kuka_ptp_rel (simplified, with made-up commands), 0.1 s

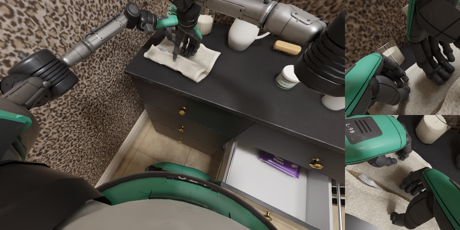R joints 95 -2 -91 58 71 -77 86, 583 112 882, -26 26 -93, 88 -33 -34, 51, tips 15 14 124, 21 80 125, 4 81 125, -13 81 122, -28 83 109. L joints 67 36 -58 62 113 -43 -51, 680 130 869, 17 -42 -89, -62 66 -43, 7, tips 15 -37 124, 21 -60 126, 4 -60 126, -12 -60 122, -28 -62 109. Torso joints 220. Base. Head 14 55. Camera 131 17 1249, 42 14 -89, 24 -97 -4

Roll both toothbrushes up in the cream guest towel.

R: PTP_REL {A1 -0.02, A2 0.49, A3 -0.01, A4 1.33, A5 -0.19, A6 -0.26, A7 0.82}
R: GRIP(51.9)
L: GRIP(16.4)
L: SET_thumb({thumb_x -0.1, thumb_y 1.1, thumb_z 0.1})
